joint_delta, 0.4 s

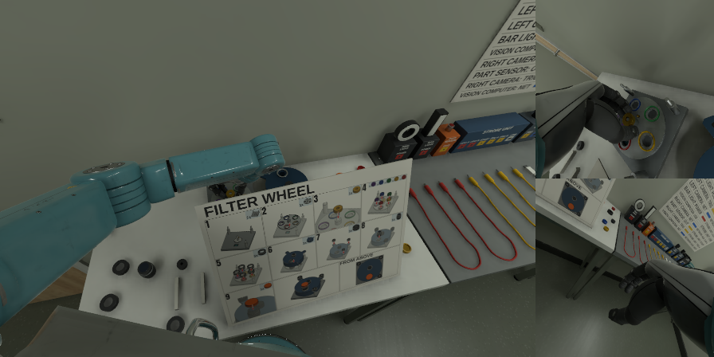R joints -52 10 56 129 70 -60 -38, 142 -466 86, 0 0 -100, 100 0 0, 44, tips 15 17 124, 24 76 126, 7 77 125. L joints 58 16 -76 73 33 -113 141, 486 186 50, 0 0 -100, -3 -100 0, 26, tips 16 -26 124, 24 -67 125, 6 -67 125. Torso joints 367. Base. Head 10 52. Camera 123 13 616, 60 11 -79, 18 -98 0

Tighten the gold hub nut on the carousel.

R500500500500500500500501t500501500i500500500m500500500 L509566439617464568385479t499496500i500504500m500506500
